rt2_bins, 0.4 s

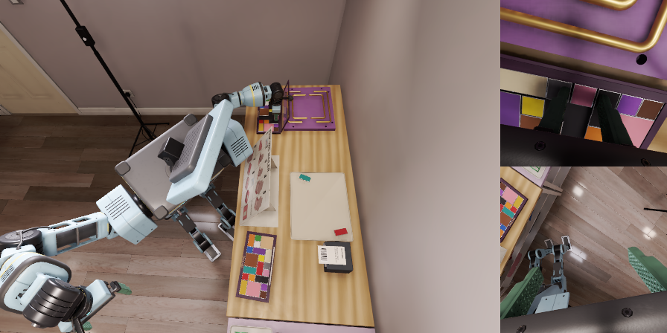R 358 -398 530, 0 0 -100, 0 -100 0, 110. L -72 697 26, 0 0 -100, 69 -72 0, 38. Base. Camera 690 -109 1310, -41 30 -86, 68 72 -7

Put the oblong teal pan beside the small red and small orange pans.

0 128 128 128 128 128 128 0 130 127 139 128 128 128 168 128 128 128
